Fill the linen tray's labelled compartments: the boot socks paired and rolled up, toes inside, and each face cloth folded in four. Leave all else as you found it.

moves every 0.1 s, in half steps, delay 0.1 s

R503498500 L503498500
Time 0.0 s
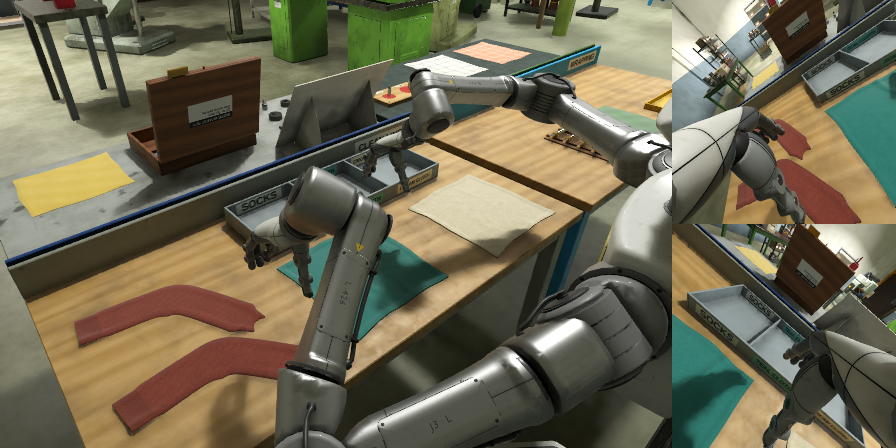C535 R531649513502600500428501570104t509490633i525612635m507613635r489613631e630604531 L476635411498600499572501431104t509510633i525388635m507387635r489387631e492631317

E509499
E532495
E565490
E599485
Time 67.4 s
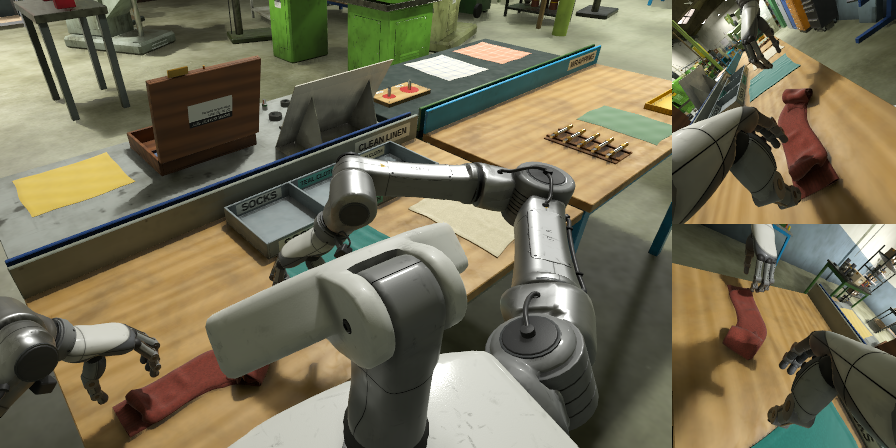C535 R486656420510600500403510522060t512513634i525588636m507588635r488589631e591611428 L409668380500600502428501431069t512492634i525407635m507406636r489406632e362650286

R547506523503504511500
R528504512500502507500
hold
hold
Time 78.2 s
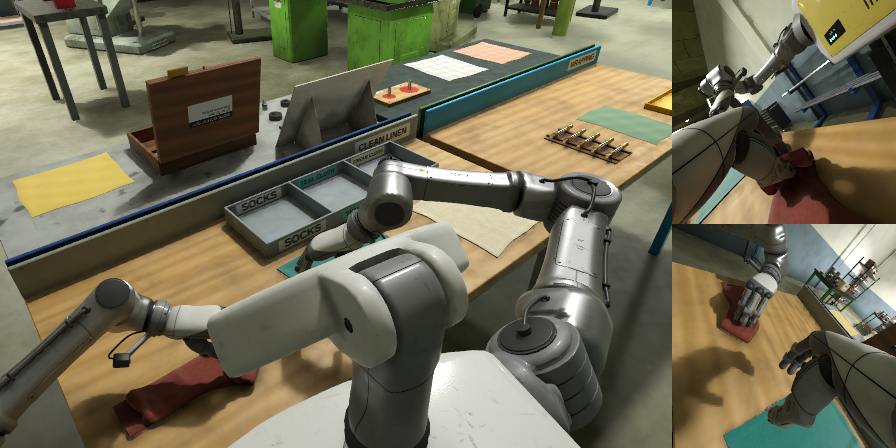C535 R496658425502600501403501525060t512513634i525588636m507588635r488589631e605613421 L452674397553585503415553499003t516463636i526444636m506442636r489448631e368650320

L490490494501488487500t502482494
L487492494501488487500t502482494
L488496493500490488500t502482494
L490498494502492489500t502483494
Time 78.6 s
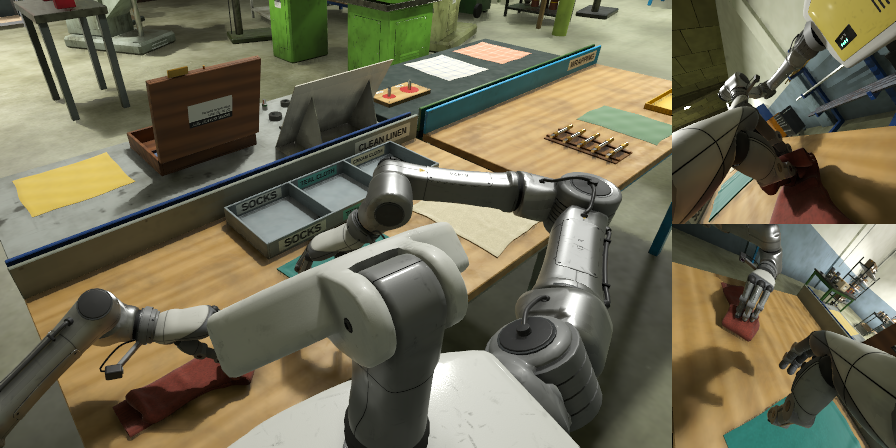C535 R496658425502600501403501525060t512513634i525588636m507588635r488589631e605613421 L450672397560579509421561492003t516463636i526444636m506442636r489448631e367653314

Lt502483494
Lt502482495
L501498498t502482495
Lt502482495
Lt502482494
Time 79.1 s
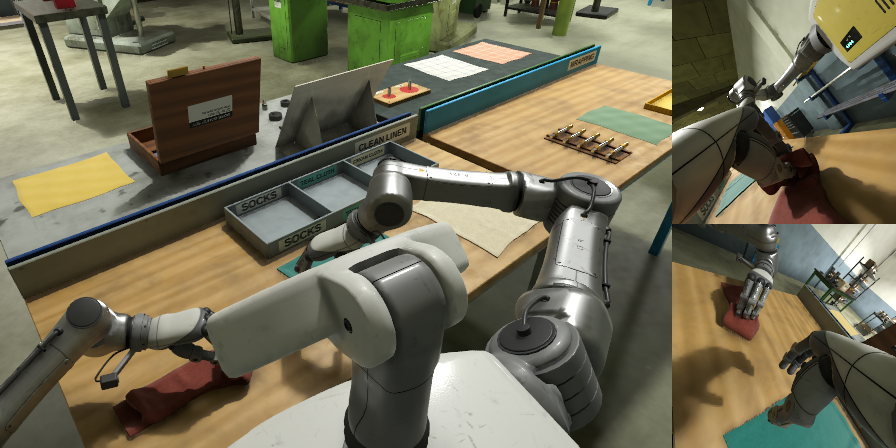C535 R495658425502600501403502525060t512513634i525588636m507588635r488589631e605613421 L448671396564576512425565490003t516463636i526444636m506442636r489448631e367655310

L499500497498498499500t502482494
L495504497499494497500t502482494
L493506496501492498500t502483494
L491508495502492497500t502483495e496502484
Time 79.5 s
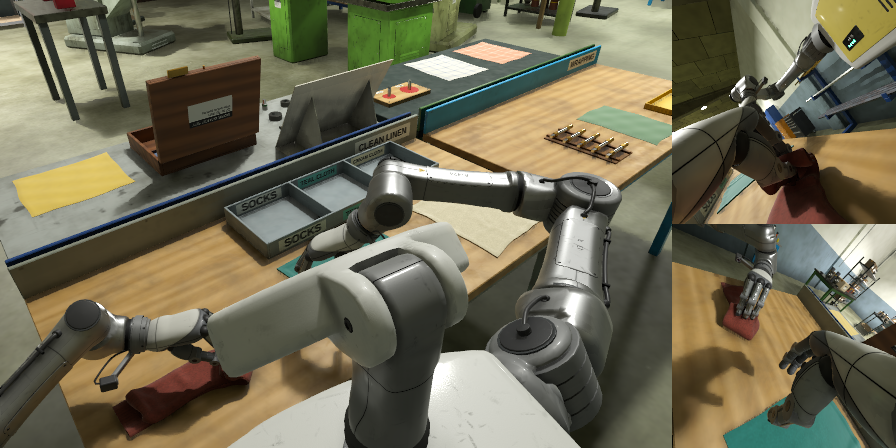C535 R495658425502600501403501525060t512513634i525588636m507588635r488589631e605613421 L448672396564575513426566487003t516463635i526444636m506442636r489448631e367655309

L492510493502490497500t502482495e497504482
L491512495500490496500t502482495
R501498498 L494512494501490498500t502482494
L495512497501490498500t502482494
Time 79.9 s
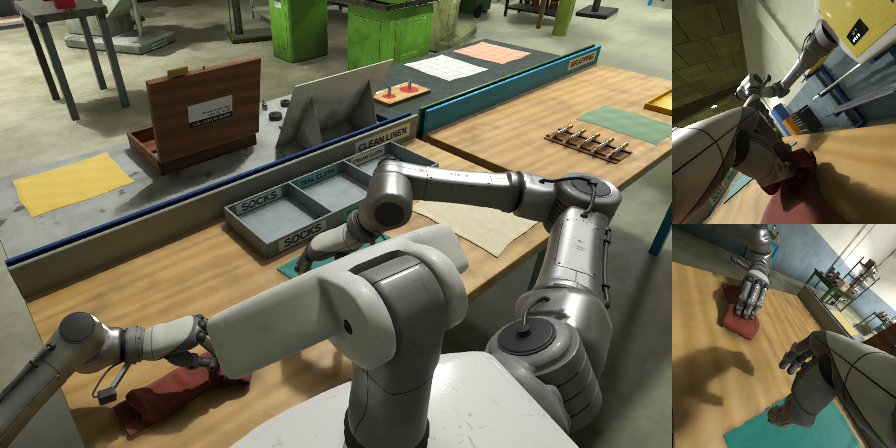C535 R495658425502600501403502525060t512513634i525588636m507588635r488589631e605613421 L446674395565574518428567483003t516463636i526444636m506442636r489448631e366656305

L497512498500490500500t502483494
L498510496500492500500t502483494
L499506497500494500500t502482495
Lt502482495
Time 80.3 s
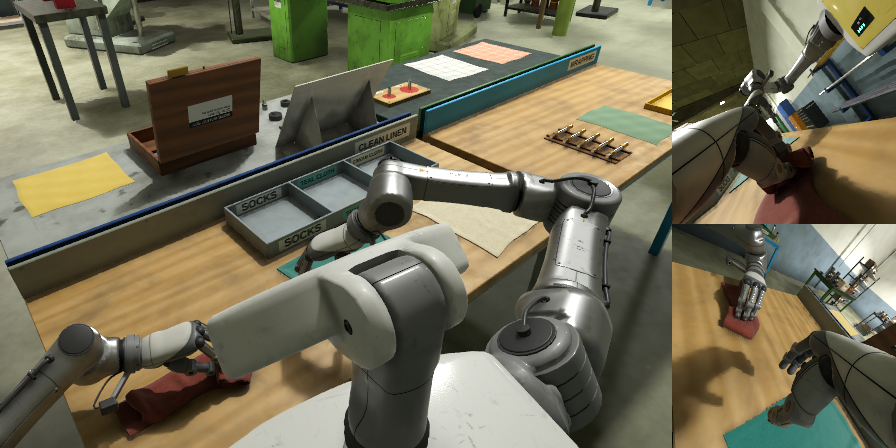C535 R496658425502600501403502525060t512513634i525588636m507588635r488589631e605613421 L445677395564574522429568479003t516463635i526444636m506442636r489448631e366657301

Lt502482495
Lt502482494
Lt502483494
Lt501487496i498506498m500502498r500497500
L501496498t500499498i500494500m500492499r500492500
L501492498t498510499i500484500m500488499r500480501
L502492497t498513499i500481499m500484500r500479500
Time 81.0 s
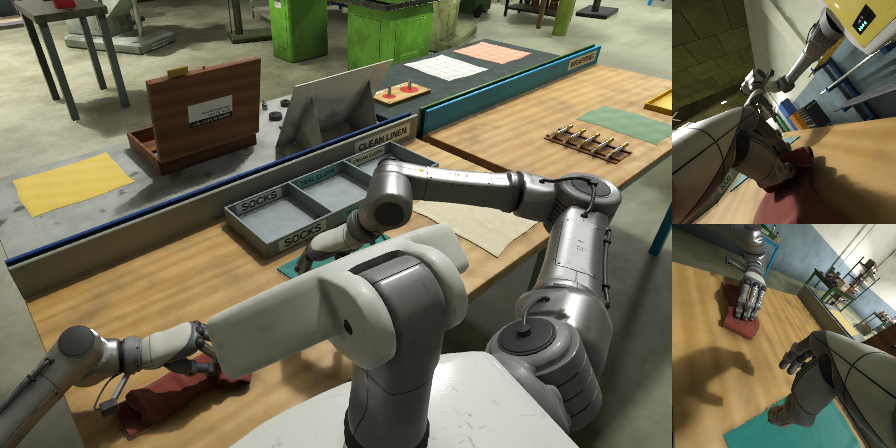C535 R496658425502600501403502525060t512513634i525588636m507588635r488589631e605613421 L445677395564574522430568478008t516463635i525440637m506437635r489442631e366657301

L502492497t498513499i499484498m500488500
L501492498t499505500i499493499r500493499
L501492498i500498500
L501492498r500499500
